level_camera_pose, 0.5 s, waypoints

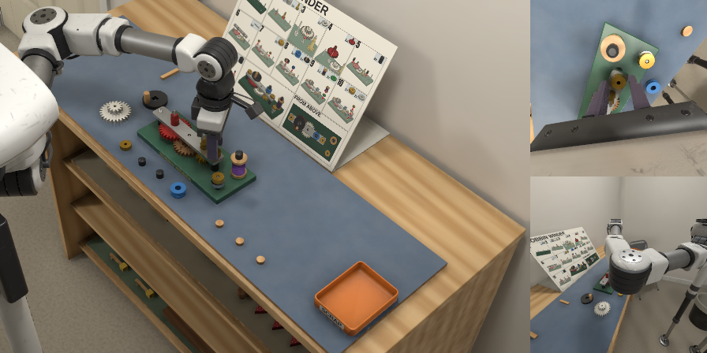R -43 1146 1181, 0 100 0, -19 0 -98, 33. Base. Camera 1235, 4 72 69, 100 -5 0
R489787545500600500481500402033 B500500500

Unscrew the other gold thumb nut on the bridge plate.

R489789545500600500481500402000
